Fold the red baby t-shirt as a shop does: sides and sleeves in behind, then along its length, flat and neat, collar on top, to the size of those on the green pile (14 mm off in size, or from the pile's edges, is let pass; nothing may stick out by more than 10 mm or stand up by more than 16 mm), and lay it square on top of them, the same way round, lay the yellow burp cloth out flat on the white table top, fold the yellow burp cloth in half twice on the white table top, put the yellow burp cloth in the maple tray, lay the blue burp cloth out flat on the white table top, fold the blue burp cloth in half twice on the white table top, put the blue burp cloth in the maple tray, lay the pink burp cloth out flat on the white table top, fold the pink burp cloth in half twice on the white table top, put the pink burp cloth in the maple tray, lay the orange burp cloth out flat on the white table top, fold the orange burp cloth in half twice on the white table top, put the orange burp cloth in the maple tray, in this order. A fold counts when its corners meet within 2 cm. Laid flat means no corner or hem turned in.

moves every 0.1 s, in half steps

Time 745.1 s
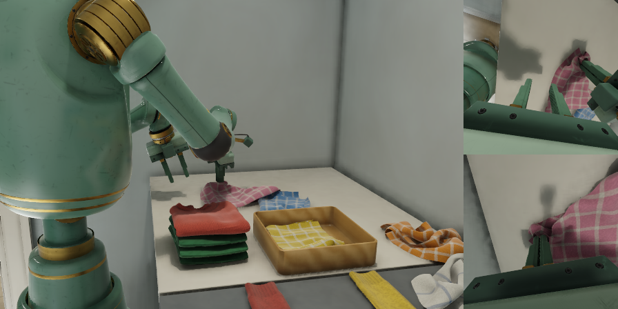C513 R492598567497594535537533413002e488545476 L462589547529594517593468520036e383564559

R519508493
hold
hold
hold
R500498500500502500514
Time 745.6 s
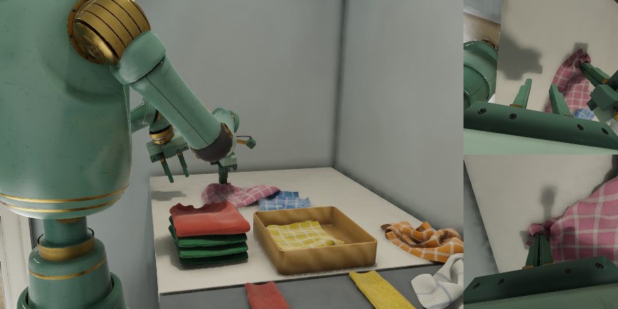C513 R494598567498594535536533413002e489545476 L462589547529594517593468520036e383564559

R500498500500502500505
hold
hold
R500498500498500499511
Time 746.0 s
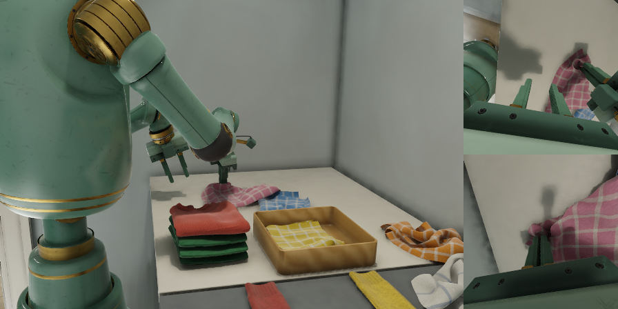C513 R494598567499594535535533412003e489545476 L462589547529594517593468520036e383564559

hold
R501500498500500500517
R501498498
R501498498500500500506
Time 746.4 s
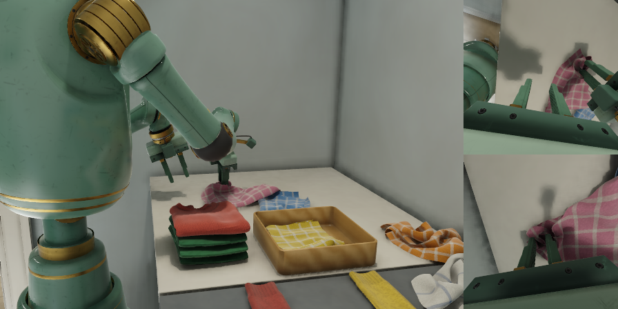C513 R494598567499594534535532412020e489545476 L462589547529594517593468520036e383564559

hold
R503496500500502500500
R504490498499508502500
R505484497497514500504
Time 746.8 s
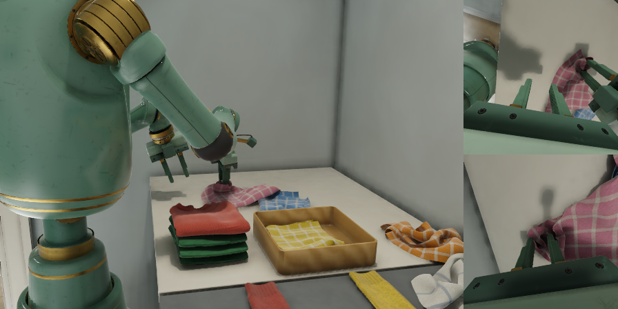C513 R495597567499594534533532411026e489545476 L462589547529594517593468520036e383564559

R508474494497516500500
R509466492497518503500
R512460489497518503500
R514458486496518502505e504498498
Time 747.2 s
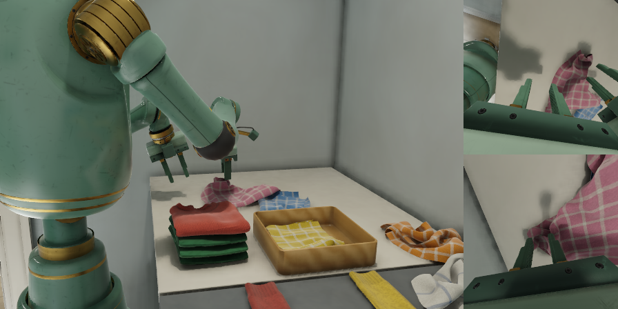C513 R497590565503595532520531407030e491544475 L462589547529594517593468520036e383564559

R516460487496518502500
R515466489497518503500
R516472487497524503500
R516478484496528505503
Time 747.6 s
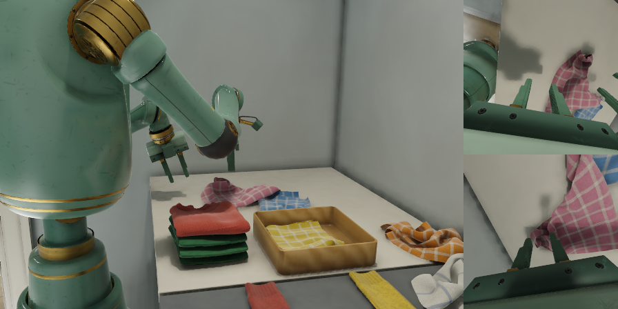C513 R500582562505595529504529404035e492543475 L462589547529594517593468520036e383564559

R517482483496530505500
R517482483496530505500
R520482483498530506500
R521482481498532506500
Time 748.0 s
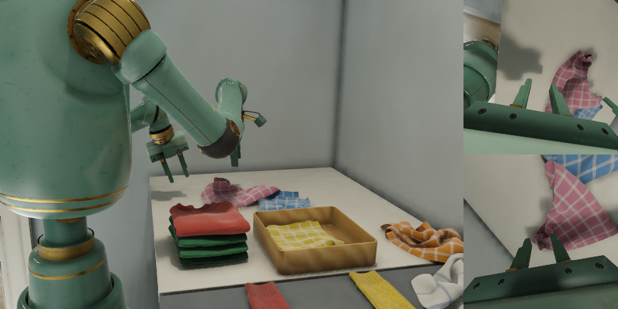C513 R505578558508596526481527406038e493543474 L462589547529594517593468520036e383564559

R522484480496532505500
R525484479496530505505
R522486480498528506500
R522486480498528506500
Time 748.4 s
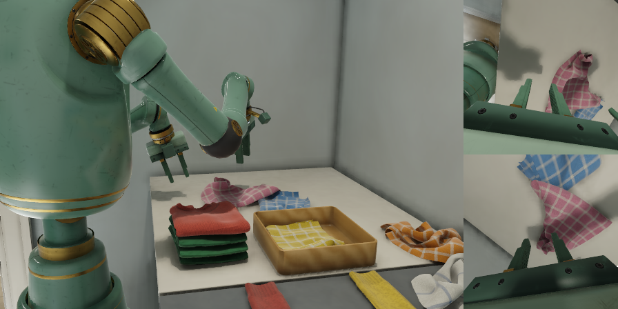C513 R510575554509597522458524412043e494542473 L462589547529594517593468520036e383564559

R522488480498528506500
R524488478497528503500
R524490478497528503500
R524492478497526503500
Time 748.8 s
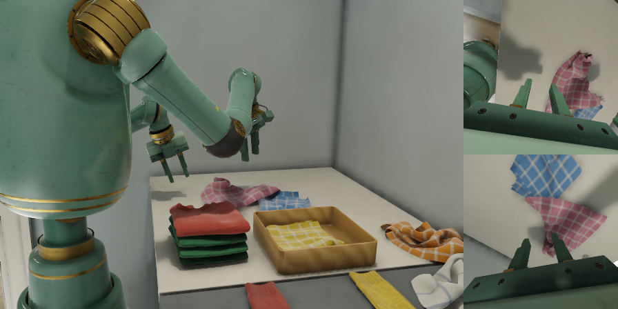C513 R515572549510598518439520423043e496542472 L462589547529594517593468520036e383564559

R521492478498524506500
R520492480498524506500
R522494480497524503500e503500497
R522496480497520503500e501502496
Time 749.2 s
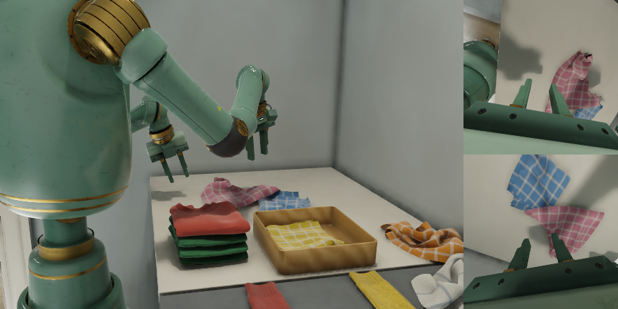C513 R520571544510598515425517436043e497542471 L462589547529594517593468520036e383564559

R518496481497518503500
R518496481499518502507
R517498483499518502500
R514498486499514502500
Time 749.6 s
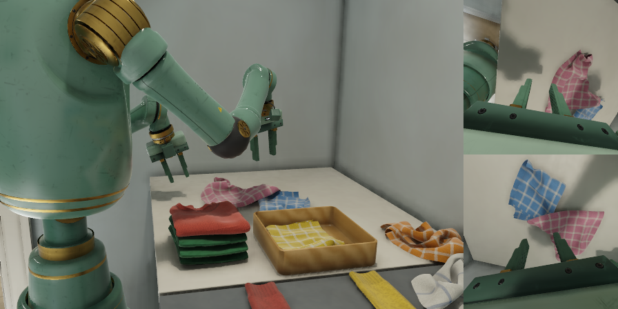C513 R524571540510599512417515447050e498542469 L462589547529594517593468520036e383564559

R509498492499508502500
hold
hold
hold
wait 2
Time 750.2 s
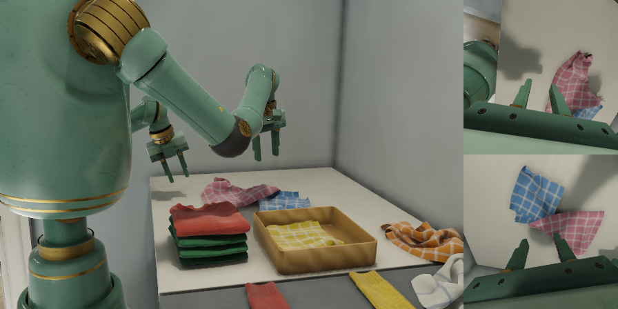C513 R525570539509599511415514450050e499541469 L462589547529594517593468520036e383564559

R510504488499508502500
R522510477496516505505
R527520471495522506500
R529530469495528506500
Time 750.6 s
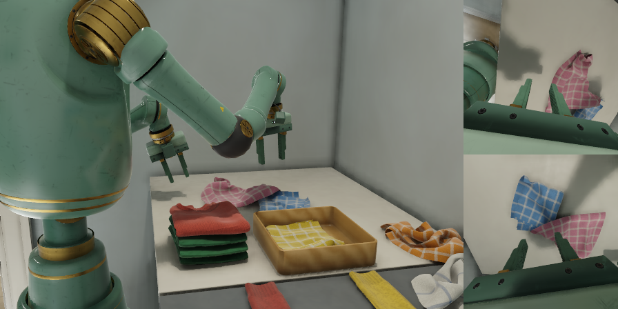C513 R529573535507599508409510459055e500541467 L462589547529594517593468520036e383564559

R527540468492530506500
R526548469492530506505
R523556475495528506500
R518560479498524506500
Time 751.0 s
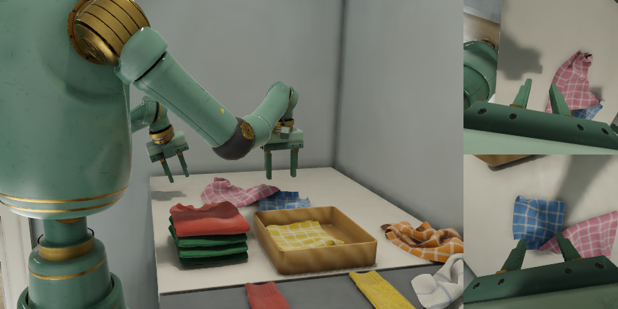C513 R535584529503600501402503480060e500542465 L462589547529594517593468520036e383564559

R513560485499518504500
R509554489499514504500
R502530494
hold
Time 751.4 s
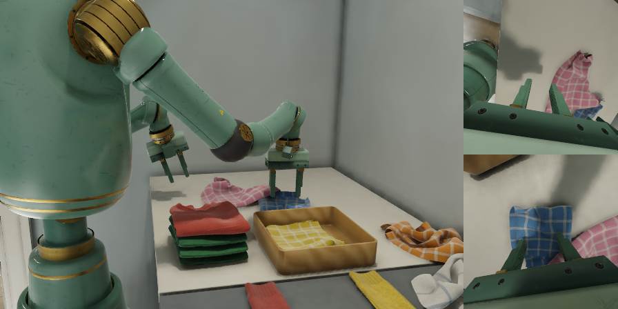C513 R538594526499600500400499491060e499543465 L462589547529594517593468520036e383564559

R499500502501500498500
hold
R500498500
R498498499
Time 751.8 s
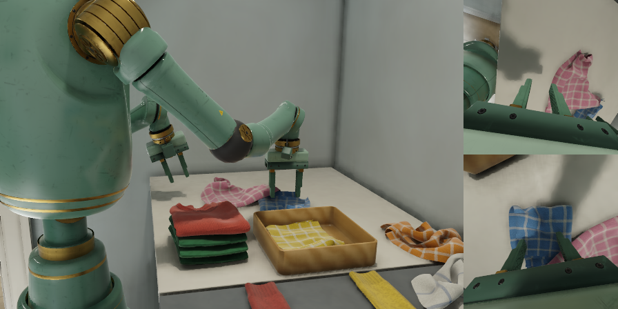C513 R537595526500600501400500491060e499543465 L462589547529594517593468520036e383564559

R501506498
R503514500
R503518500
R503522500
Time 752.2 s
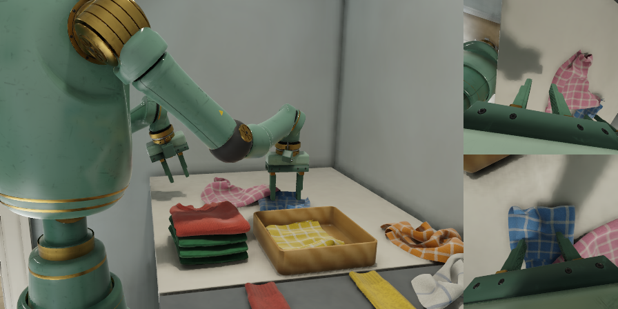C513 R538597526500600500400500491060e499543465 L462589547529594517593468520036e383564559

R503520500
R503516500
R502510501
R500504500
